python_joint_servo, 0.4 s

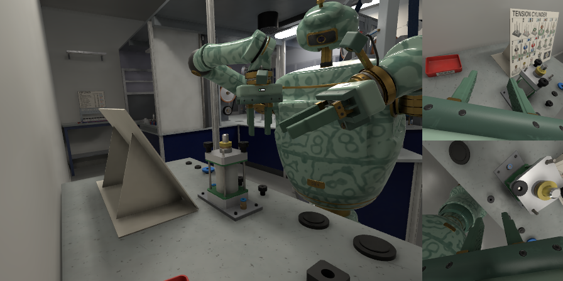R joints 133 23 -97 113 -94 101 0, 402 -49 1037, 1 1 -100, 82 -57 0, 34. L joints 89 60 -64 128 82 -52 -139, 537 118 1071, 61 -66 -43, -74 -68 0, 56. Torso joints 236. Base. Camera 893 317 1125, -64 -74 -18, -75 66 -5
right.servo_j([2.313, 0.402, -1.694, 1.968, -1.641, 1.759, 0.006])
right.gripper.move(0.034)
left.servo_j([1.545, 1.053, -1.115, 2.239, 1.424, -0.909, -2.427])
left.gripper.move(0.056)
torso.move(0.236)
base.move(0.000, 0.000, 0.000)

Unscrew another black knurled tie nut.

right.servo_j([2.343, 0.422, -1.697, 1.880, -1.643, 1.836, 0.785])
left.servo_j([1.547, 1.052, -1.114, 2.239, 1.426, -0.911, -2.426])
